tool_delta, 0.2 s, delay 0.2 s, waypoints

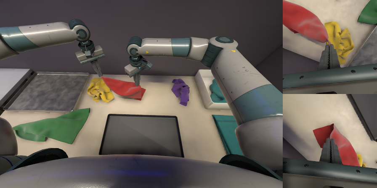R -27 518 441, 0 100 1, -73 1 -68, 2. L -265 464 472, 0 100 0, -85 0 -53, 2. Base. Camera 676, 0 83 56, 100 0 0

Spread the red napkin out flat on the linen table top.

R515481478500500500501 L501498495500500499499 B500500500
